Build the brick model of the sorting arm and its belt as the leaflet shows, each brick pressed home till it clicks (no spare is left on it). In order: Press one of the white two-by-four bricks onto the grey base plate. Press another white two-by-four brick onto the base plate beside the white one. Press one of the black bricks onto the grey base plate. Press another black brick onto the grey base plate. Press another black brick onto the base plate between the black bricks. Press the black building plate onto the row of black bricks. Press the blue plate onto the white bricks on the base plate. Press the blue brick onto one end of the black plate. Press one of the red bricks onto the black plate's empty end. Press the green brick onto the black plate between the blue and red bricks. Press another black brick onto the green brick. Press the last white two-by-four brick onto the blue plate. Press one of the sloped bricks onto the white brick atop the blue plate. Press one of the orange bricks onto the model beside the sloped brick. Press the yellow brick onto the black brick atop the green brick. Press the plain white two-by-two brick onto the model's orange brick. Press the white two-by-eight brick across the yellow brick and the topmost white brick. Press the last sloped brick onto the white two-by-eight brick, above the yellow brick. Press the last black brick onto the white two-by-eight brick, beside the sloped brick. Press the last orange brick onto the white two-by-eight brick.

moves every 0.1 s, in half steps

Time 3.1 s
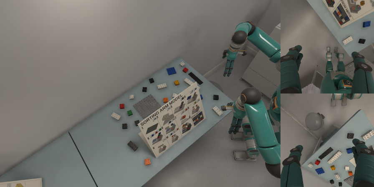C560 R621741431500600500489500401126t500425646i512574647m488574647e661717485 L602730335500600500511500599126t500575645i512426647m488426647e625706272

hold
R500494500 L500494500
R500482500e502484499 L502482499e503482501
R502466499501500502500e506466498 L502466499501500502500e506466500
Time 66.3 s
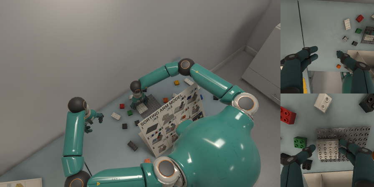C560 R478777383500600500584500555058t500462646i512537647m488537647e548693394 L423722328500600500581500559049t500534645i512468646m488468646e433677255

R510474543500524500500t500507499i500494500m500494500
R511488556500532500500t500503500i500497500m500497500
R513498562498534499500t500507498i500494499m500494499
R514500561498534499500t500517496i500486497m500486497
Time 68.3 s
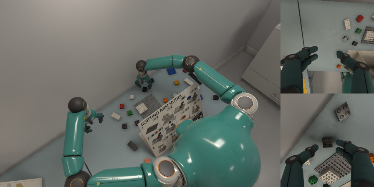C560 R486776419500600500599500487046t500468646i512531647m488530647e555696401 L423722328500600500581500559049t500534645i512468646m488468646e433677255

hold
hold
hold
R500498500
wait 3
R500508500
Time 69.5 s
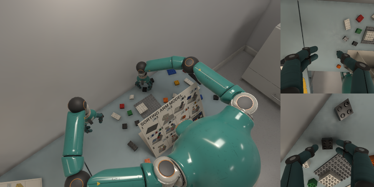C560 R486779419500600500599500486046t500468646i512531647m488530647e555699400 L423723328500600500581500559049t500534645i512468646m488468646e433677255

R502514501
R502510501
R500508500
hold
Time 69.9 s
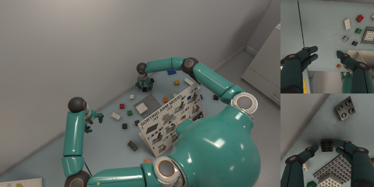C560 R487782419500600500599500486046t500468646i512531647m488530647e555700400 L423723328500600500581500559049t500534645i512468646m488468646e433677255

R500502500
Rt500504500i500496500m500496500
Rt500505500i500495500m500495500
Rt500505500i500495500m500495500
Rt500505500i500495500m500495500
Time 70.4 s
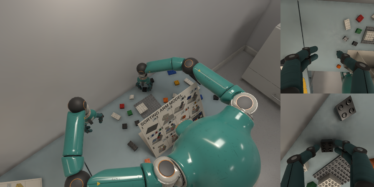C560 R487782419500600500599500486037t500472646i512527647m488526647e555700400 L423723328500600500581500559049t500534645i512468646m488468646e433677255

Rt500505500i500495500m500495500
Rt500505500i500495500m500495500
Rt500505500i500495500m500495500
Rt500501500i500498500m500499500
Rt500510497i500493498m500493498
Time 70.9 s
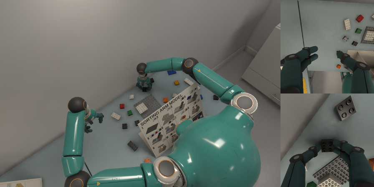C560 R487782419500600500599500486029t500476646i512522647m488522647e555700400 L423723328500600500581500559049t500534645i512468646m488468646e433677255

Rt500521491i500485494m500485494
Rt500528487i500479492m500479492
Rm500479492
Ri500479492m500478492
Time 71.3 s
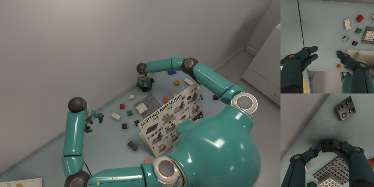C560 R487782419500600500599500486025t500479645i512521646m488521646e555700400 L423723328500600500581500559049t500534645i512468646m488468646e433677255

Rt500526488
hold
R500498500
R500486500
R503470500500502500500
R504452498500504500500e510460507
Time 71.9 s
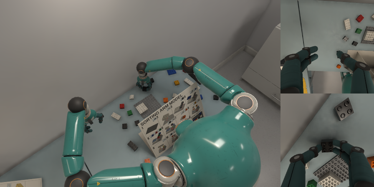C560 R487780419500600500599500486025t500479645i512521646m488521646e556698401 L423723328500600500581500559049t500534645i512468646m488468646e433677255

R506444492500506500500
R516456472500518500500
R527474450500530500500
R533492442498536499500
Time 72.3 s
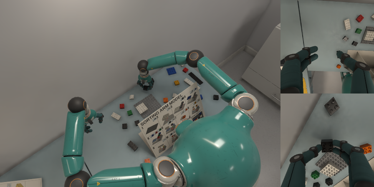C560 R489770415500600500597501476025t500479645i512521646m488521646e561688404 L423722328500600500581500559049t500534645i512468646m488468646e433677255

R533498442498538499500
R533500442498540499500
R533500442500538500500
R533500440500538500500
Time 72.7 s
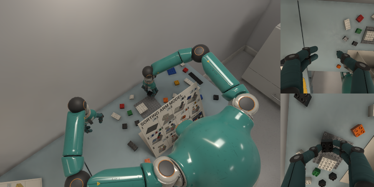C560 R497770402500600500586500450025t500479645i512521646m488521646e566681405 L423723328500600500581500559049t500534645i512468646m488468646e433678255

R530500443498538499500e508468496
R529500444498538499500
R530502447498536499500
R528510453500530500500
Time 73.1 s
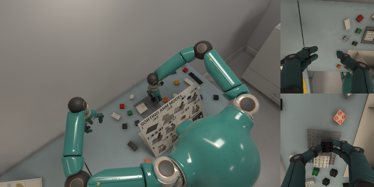C560 R504770388500600500567500426025t500479645i512521646m488521646e567674404 L423723328500600500581500559049t500534645i512468646m488468646e433678255

R523520460500526500500
R514530475498516499500
R507534490498506499500
R501530498
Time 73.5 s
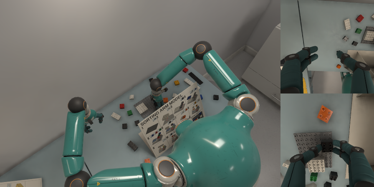C560 R508776383500600500557500418025t500479645i512521646m488521646e566675404 L423723328500600500581500559049t500534645i512468646m488468646e433678255

R498520499
R498510499
R500506500
R500504500
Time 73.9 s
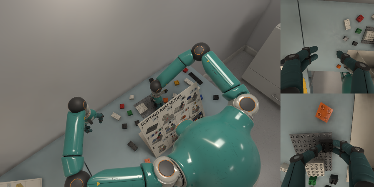C560 R507779382500600500557500418025t500479645i512521646m488521646e565677404 L423722328500600500581500559049t500534645i512468646m488468646e433678255

hold
hold
hold
R502502501
R502504501
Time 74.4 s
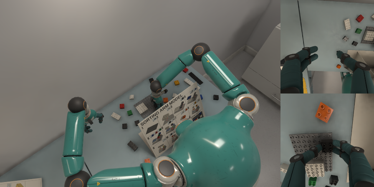C560 R507779383500600500557500418025t500479645i512521646m488521646e565678404 L423723328500600500581500559049t500534645i512468646m488468646e433678255

R502504501500502500500
hold
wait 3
R501500498
hold
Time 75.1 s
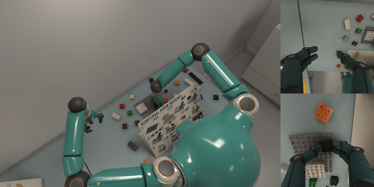C560 R508780383500600500556500417025t500479645i512521646m488521646e565678404 L423723328500600500581500559049t500534645i512468646m488468646e433678255

hold
R500502500
hold
R502504501
hold
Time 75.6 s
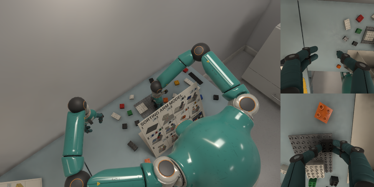C560 R508780382500600500556500417025t500479645i512521646m488521646e565678404 L423722328500600500581500559049t500534645i512468646m488468646e433678255

R500504500
R500506500
hold
hold
R502508501
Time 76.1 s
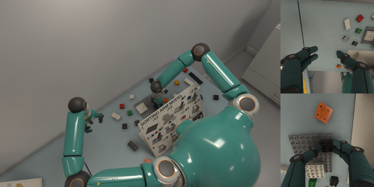C560 R508780382500600500556500417025t500479645i512521646m488521646e565678404 L423723328500600500581500559049t500534645i512468646m488468646e433678255

R502512501
R500514500
R500514500
R501516498
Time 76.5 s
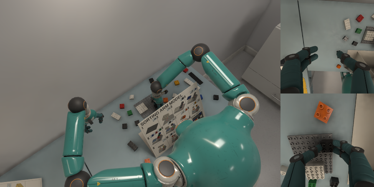C560 R508781382500600500556500417025t500479645i512521646m488521646e564679404 L423722328500600500581500559049t500534645i512468646m488468646e433678255

R501518498
R503520500
R503522500
R503524500
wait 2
R503516500
R501510498
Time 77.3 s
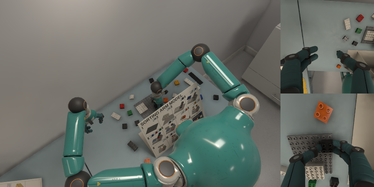C560 R508781382500600500556500417025t500478644i512521645m488520646e564679404 L423723327500600500581500559049t500534645i512468646m488468646e433678255

R501504498
R501500498t500520492i500485495m500484495
R501500498t500507498i500495499m500494499
Rt500499500i500501500m500501500
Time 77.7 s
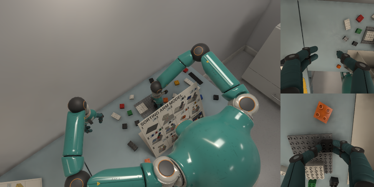C560 R508781382500600500556500417026t500478645i512521646m488521646e564679404 L423723328500600500581500559049t500534645i512468646m488468646e433678255

R500500500t500498500i500502500m500502500
Rt500498500i500503500m500503500
Rt500497500i500504500m500504500
Rt500493500i500507500m500507500
Rm500507500
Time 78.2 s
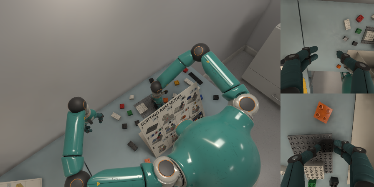C560 R508781382500600500556500417036t500473645i512526646m488526646e565679404 L423722328500600500581500559049t500534645i512468646m488468646e433678255

hold
Ri500502500
hold
hold
R500488500
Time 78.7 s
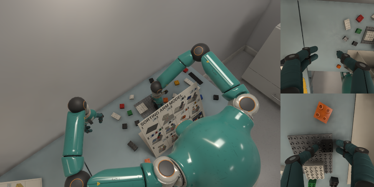C560 R508781382500600500556500417045t500468645i512530646m488531646e564679404 L423722328500600500581500559049t500534645i512468646m488468646e433678255

R502474501i500501500
R502468511500510500500
R502472521500520500500
R500480530500528500500
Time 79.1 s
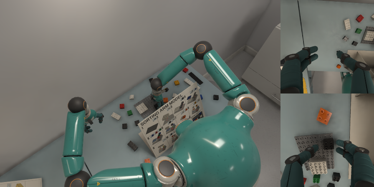C560 R508775385500600500550500413045t500468645i512531646m488531646e567675405 L423722328500600500581500559049t500534645i512468646m488468646e433678255

R501490536500534500500e510490503
R504500538500536500500
R503502540500538500500
R502500541500538500500
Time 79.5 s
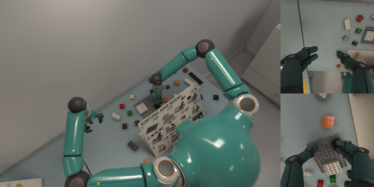C560 R509774393500600500525500403045t500468645i512531646m488531646e570674406 L423722328500600500581500559049t500534645i512468646m488468646e433678255

R502500541500538500500
R500500540500538500500
R500500540500538500500
R500502540500536500500
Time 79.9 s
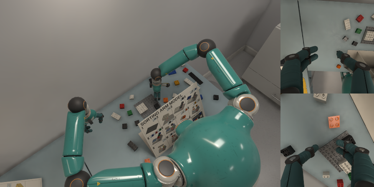C560 R509773401500600500497500400045t500468645i512531646m488531646e572675407 L423722328500600500581500559049t500534645i512468646m488468646e433678255

R500502540500536500500
R498500539500538500500
R497500538500538500500
R497502538500536500500
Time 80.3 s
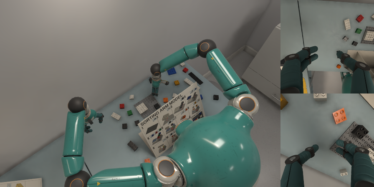C560 R508773410500600500469499405045t500468645i512531646m488531646e572676408 L423722328500600500581500559049t500534645i512468646m488468646e433678255

R497500538500536500500
R496500539500538500500
R494498538500538500500
R493498540501536498500
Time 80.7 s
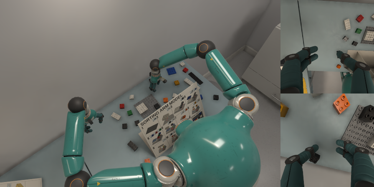C560 R507773418500600499444499417045t500468645i512531646m488531646e572678408 L423723328500600500581500559049t500534645i512468646m488468646e433678255

R489496542501536498500
R485496544500538500500
R483496542502538501500
R483496542502536501500
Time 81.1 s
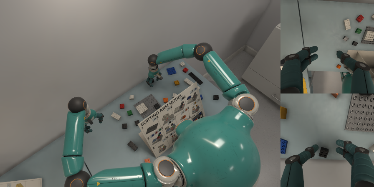C560 R505773426500600499425500434045t500468645i512531646m488531646e569682407 L423723328500600500581500559049t500534645i512468646m488468646e433678255

R484496541500534500500
R485498536500532500500
R487502530500526500500
R490506527500522500500
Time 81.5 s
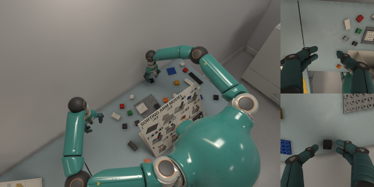C560 R501772436500600499410500456045t500468645i512531646m488531646e564686406 L423723328500600500581500559049t500534645i512468646m488468646e433678255

R492510521500518500500
R496512512502510501500
R498512503
R500512500
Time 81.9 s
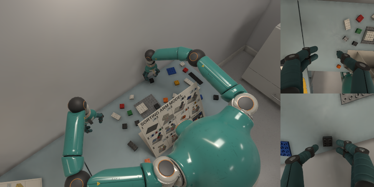C560 R500774439499600500407499464045t500468645i512531646m488531646e562690405 L423723328500600500581500559049t500534645i512468646m488468646e433678255

R499508502
R499504502
hold
hold
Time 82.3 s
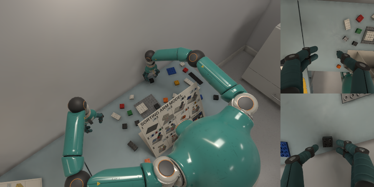C560 R500775439499600500407499464045t500468645i512531646m488531646e562691405 L423723328500600500581500559049t500534645i512468646m488468646e433678255

hold
R500508500
R500516500
R500520500
R498518499
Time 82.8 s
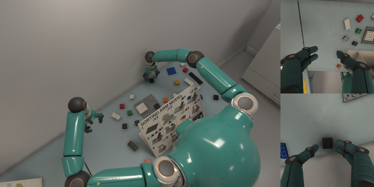C560 R500778439499600500407499464045t500468645i512531646m488531646e561693405 L423723328500600500581500559049t500534645i512468646m488468646e433678255

R498518499500502500500
R500516500
R500512500
R500508500
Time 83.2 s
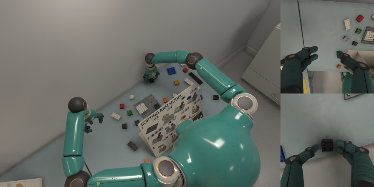C560 R500782438499600500406499465045t500468645i512531646m488531646e560695404 L423723328500600500581500559049t500534645i512468646m488468646e433678255

hold
hold
Rt500503500i500497500m500496500
Rt500504500i500496500
Rm500495500
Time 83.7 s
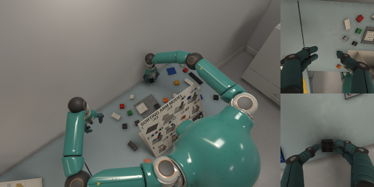C560 R500782438499600500406499465041t500470645i512529646m488528646e560696404 L423723328500600500581500559049t500534645i512468646m488468646e433678255

Rt500504500i500496500m500496500
Rt500504500i500496500m500496500
Rt500504500m500496500
Rt500504500i500496500m500496500
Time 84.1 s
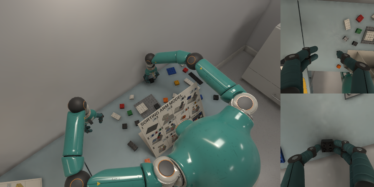C560 R500782438499600500406499465032t500475645i512525646m488524646e560695404 L423723328500600500581500559049t500534645i512468646m488468646e433678255

Rt500504500i500496500m500496500
Rt500499500m500499500
Rt500504499m500497499
Rt500514495i500490497m500489497
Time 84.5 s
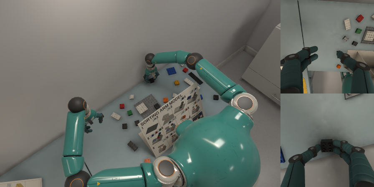C560 R500782438499600500406499465029t500476645i512522646m488522646e560695404 L423723328500600500581500559049t500534645i512468646m488468646e433678255

Rt500525490i500484494m500482494
Rt500527488i500480492m500480492
R500498500m500479492
R501486498i500480493
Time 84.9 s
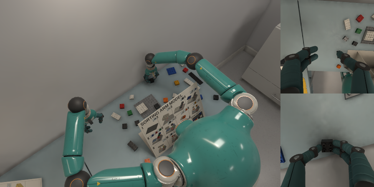C560 R500782438499600500406499465025t500479645i512521646m488521646e560695404 L423723328500600500581500559049t500534645i512468646m488468646e433678255

R500468497
R499450494
R499444484500498500500
R492458457500492500500e506448495
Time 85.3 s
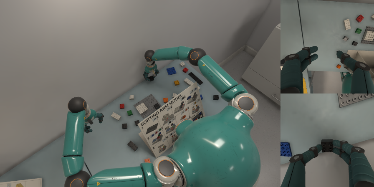C560 R500771436499600500407499464025t500479645i512521646m488521646e563688405 L423722328500600500581500559049t500534645i512468646m488468646e433678255

R488478429498486499500
R485490414498484499500
R485498414500484500500
R485500414500484500500
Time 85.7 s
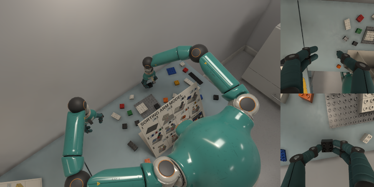C560 R496769418499600500412500453025t500479645i512521646m488521646e562679403 L423723328500600500581500559049t500534645i512468646m488468646e433678255

R488502416498484499500
R488510426498486499500
R489520442500488500500
R492532467
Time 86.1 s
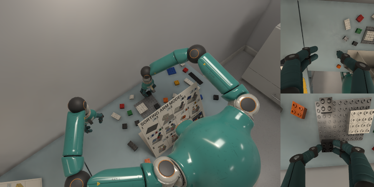C560 R494773403500600500417500444025t500479645i512521646m488521646e559676399 L423723328500600500581500559049t500534645i512468646m488468646e433677255

R497536488
R501530498
R502520501
R500512500
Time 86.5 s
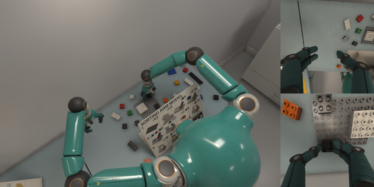C560 R494778402500600500417500444025t500479645i512521646m488521646e557679399 L423723328500600500581500559049t500534645i512468646m488468646e433677255

hold
R500502500
hold
hold
hold
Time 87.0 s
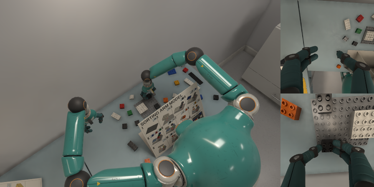C560 R494779402500600500417500444025t500479645i512521646m488521646e557680399 L423723328500600500581500559049t500534645i512468646m488468646e433677255

R501500498500498500500
R503500500
R503500500500498500500
hold
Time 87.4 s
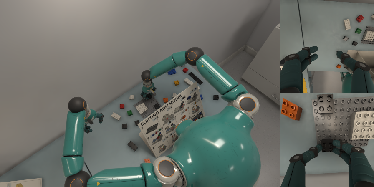C560 R494779402500600500418500443025t500479645i512521646m488521646e557680399 L423723328500600500581500559049t500534645i512468646m488468646e433677255

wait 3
R501500498
hold
hold
R500502500
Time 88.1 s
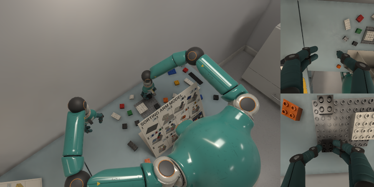C560 R494779402500600500418500443025t500479645i512521646m488521646e557680399 L423723328500600500581500559049t500534645i512468646m488468646e433677255

R500504500
R501504498
R501504498
R501506498
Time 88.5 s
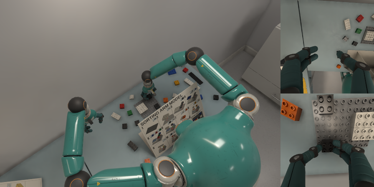C560 R495780402500600500418500443025t500479644i512521646m488521646e557680399 L423722328500600500581500559049t500534645i512468646m488468646e433677255

R498506499
hold
hold
R500508500
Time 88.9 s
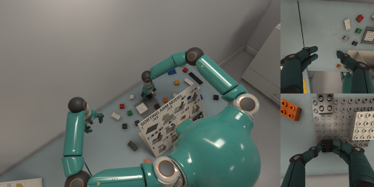C560 R494780402500600500418500443025t500479644i512521646m488521646e557680399 L423723328500600500581500559049t500534645i512468646m488468646e433677255

R498510499
R498512499
R500516500
R500518500
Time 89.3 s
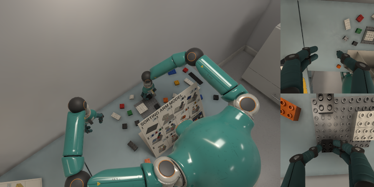C560 R494781402500600500418500443025t500479644i512521646m488521646e556681399 L423723328500600500581500559049t500534645i512468646m488468646e433677255

R500516500
R500520500
R500522500
hold
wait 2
